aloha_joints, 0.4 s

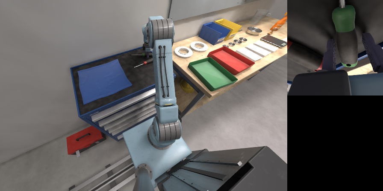R joints 20 43 -2 74 -19 74 -101, 631 -220 978, 0 0 -100, 85 -53 0, 43. Torso joints 504. Base. Camera 2 152 1479, 48 -25 -84, -47 -88 0
[0.350, 0.756, -0.032, 1.291, -0.335, 1.290, -1.756, 0.60, 0.504, 0.000, 0.000, 0.000]

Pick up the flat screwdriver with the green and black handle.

[0.351, 0.762, -0.032, 1.283, -0.337, 1.293, -1.758, 0.00, 0.504, 0.000, 0.000, 0.000]
